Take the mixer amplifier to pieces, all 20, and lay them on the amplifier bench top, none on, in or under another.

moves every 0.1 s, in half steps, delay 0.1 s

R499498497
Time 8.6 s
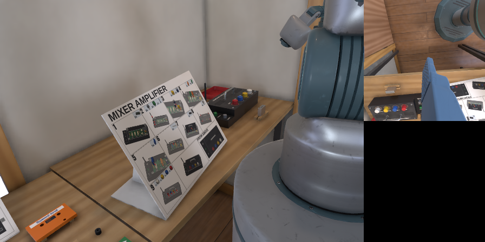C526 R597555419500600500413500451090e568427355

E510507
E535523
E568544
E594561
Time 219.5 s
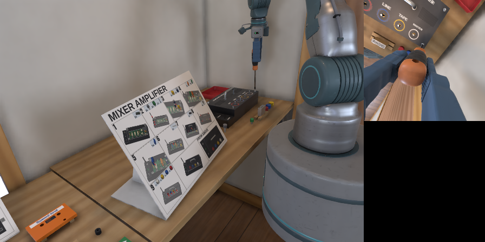C526 R585565539505600507536492593031e588460448

hold
R500502500
R503508501
R502512499
R502514499500492500500
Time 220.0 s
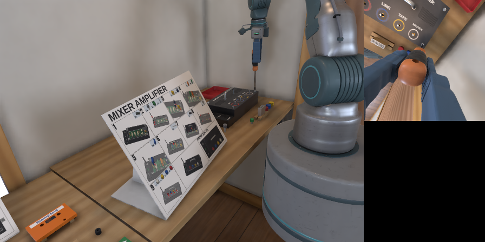C526 R585566540505600507536492593031e588461450

R496508501499452496500
R493508505495406493500
R491508504494384491500
R490508502494378492500
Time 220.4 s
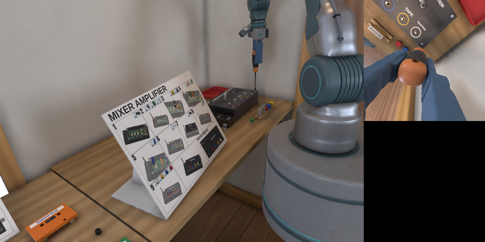C526 R584567541506600506491494599031e588462451

R490506498493378493500
R491506496494378493500
R490508493495378494500
R490508490494378492500
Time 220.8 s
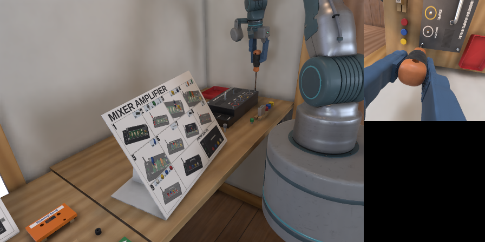C526 R582567541506600507416501554031e587462451

R493508490492380493500
R495508489492380494500
R498508486494378494500
R499508484493378492500
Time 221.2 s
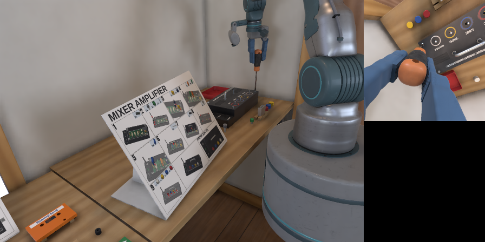C526 R580567539506600507405508469031e586461449

R502506486493380492500
R505506486492380491500
R508506488492380491500
R510504488493380490500
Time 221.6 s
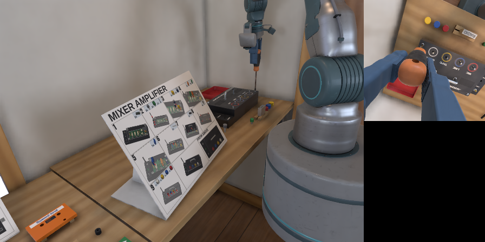C526 R581567537505600507466509406031e587460448

R510504489494378491500
R512504492494378490500
R513504495492380490500
R512502499493380490500
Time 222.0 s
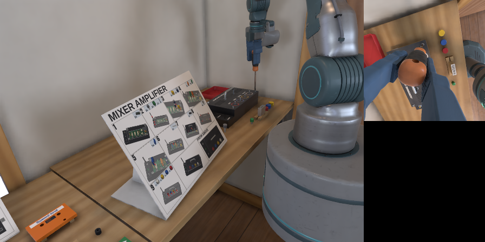C526 R583567535505600507552504415031e588459447

R512502501493380489500
R510500502494386489500
R507492501496428493500
R504484499501482498500
